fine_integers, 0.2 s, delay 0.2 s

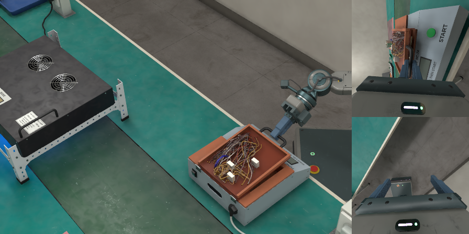R 725 -240 325, 0 0 -100, 0 -100 0, 110. L 393 457 134, 61 61 -50, -35 -35 -87, 9. Camera 488 1674 1394, 12 -71 -70, -99 -11 -6
72455,-23966,32485,31400,-5,-26,11000,39347,45709,13363,-19613,8162,-4710,892

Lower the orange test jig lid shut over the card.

72471,-23958,32451,31402,-9,-21,11000,39180,45573,11527,-19422,8051,-4828,745
